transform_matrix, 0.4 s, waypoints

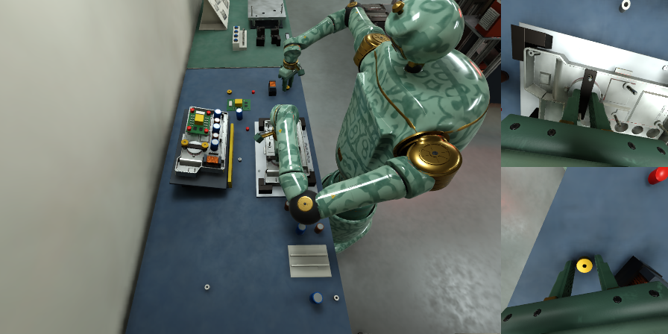R 320 -468 16, -1 0 -100, 71 71 -1, 36. L 405 24 78, 1 0 -100, 1 -100 0, 17. Base. Camera 504 557 819, 1 -55 -84, -100 0 -1
right matrix: -0.709 0.705 -0.009 0.320 0.705 0.709 0.001 -0.468 0.007 -0.006 -1.000 0.016; gripper: 0.036
left matrix: 1.000 0.011 0.006 0.405 0.011 -1.000 0.003 0.024 0.006 -0.003 -1.000 0.078; gripper: 0.017
base: 0.000 0.000 0.000

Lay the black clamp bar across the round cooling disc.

right matrix: -0.709 0.705 -0.002 0.320 0.705 0.709 -0.001 -0.468 0.001 -0.002 -1.000 0.016; gripper: 0.014
left matrix: 1.000 0.012 0.006 0.404 0.012 -1.000 0.004 0.025 0.006 -0.004 -1.000 0.076; gripper: 0.032
